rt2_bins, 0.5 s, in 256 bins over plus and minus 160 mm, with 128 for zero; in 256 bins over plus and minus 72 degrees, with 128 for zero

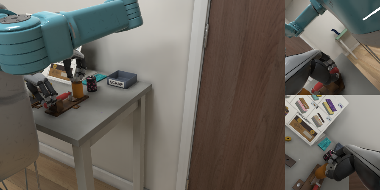R 459 5 895, 0 1 -100, 100 -3 0, 20, tips 15 28 124, 24 62 125, 7 64 126. L 306 7 848, 0 -38 -92, 1 92 -38, 16, tips 15 -33 123, 23 -64 125, 6 -65 124. Base. Camera -216 -665 1277, 78 43 -45, 49 -87 1

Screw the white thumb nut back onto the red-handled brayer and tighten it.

0 128 127 128 128 128 76 195 127 121 129 128 130 128 128 132 129 128 128 128 128 128 128 251 128 128 127 128 128 128 128 128 128 128 128 128
